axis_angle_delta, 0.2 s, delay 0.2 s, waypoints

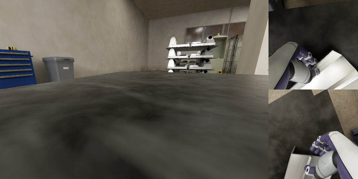R 632 -169 668, 56 63 -54, -23 -51 -83, 39, tips 15 20 124, 21 74 125, 4 74 126, -12 74 122, -27 77 110. L 568 124 527, 60 -37 -71, 67 -25 70, 0, tips 17 -39 124, 22 -53 126, 4 -53 124, -12 -52 121, -26 -50 108. Base. Camera 407 772 767, -76 60 -24, 62 79 0

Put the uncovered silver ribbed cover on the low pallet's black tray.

right position: 0.0 -0.1 0.1; rotation: -0.72 -0.54 -0.43 0.1; thumb: 0.0 0.0 0.0; index: 0.0 0.0 0.0; middle: 0.0 0.0 0.0; ring: 0.0 0.0 0.0; little: 0.0 0.0 0.0
left position: -5.5 -1.8 0.0; rotation: -0.97 0.18 0.15 4.6; thumb: 0.3 -3.4 -1.9; index: -0.3 2.2 -1.1; middle: 0.0 0.6 -0.3; ring: 0.1 0.3 -0.1; little: 0.0 0.0 0.0
base: 0.0 0.0 0.0
